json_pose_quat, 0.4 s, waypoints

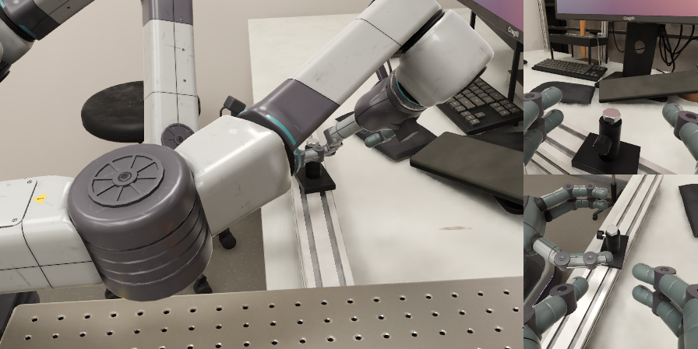R 729 66 182, -33 63 -70, 89 46 0, 41, tips 0 -30 145, 12 28 146, -12 28 146. L 667 157 142, 87 48 -8, 48 -88 0, 94, tips 0 58 146, 12 -53 147, -12 -53 147. Camera 588 -795 615, 1 87 -49, 100 -4 -4
{"right": {"position": [0.729, 0.066, 0.182], "rotation": [0.329, -0.482, -0.787, -0.200], "gripper": 0.041, "thumb": [0.000, -0.030, 0.145], "index": [0.012, 0.028, 0.146], "middle": [-0.012, 0.028, 0.146]}, "left": {"position": [0.667, 0.157, 0.142], "rotation": [0.168, -0.712, -0.183, -0.657], "gripper": 0.094, "thumb": [0.000, 0.058, 0.146], "index": [0.012, -0.053, 0.147], "middle": [-0.012, -0.053, 0.147]}}

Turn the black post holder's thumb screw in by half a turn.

{"right": {"position": [0.723, 0.087, 0.167], "rotation": [0.304, -0.396, -0.843, -0.199]}, "left": {"position": [0.651, 0.152, 0.132], "rotation": [0.137, -0.712, -0.148, -0.673], "gripper": 0.065, "thumb": [0.000, 0.046, 0.146], "index": [0.012, -0.034, 0.147], "middle": [-0.012, -0.034, 0.147]}}
